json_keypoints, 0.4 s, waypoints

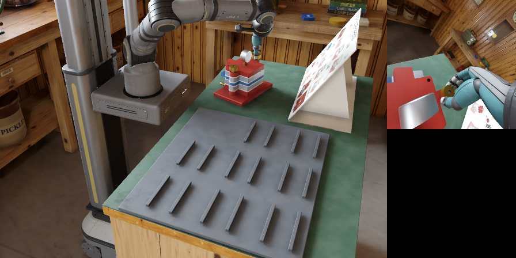R 437 172 123, 0 0 -100, -22 98 0, 23, tips 13 21 104, 19 56 106, 4 57 105. Base. Camera 728 -1112 657, -32 77 -55, 92 38 -1
{"arm": {"points": [437.2, 172.6, 243.0, 441.7, 151.5, 123.0, 432.2, 193.3, 122.9], "thumb": [12.5, 20.6, 104.3], "index": [18.8, 55.7, 105.7], "middle": [3.7, 56.5, 105.3]}, "base": [0.0, 0.0, 0.000]}

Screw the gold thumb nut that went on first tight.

{"arm": {"points": [437.4, 172.1, 243.3, 438.6, 158.0, 123.4, 435.5, 185.8, 123.3], "thumb": [16.3, 44.8, 95.8], "index": [16.7, 38.7, 99.7], "middle": [3.9, 47.9, 102.2]}}
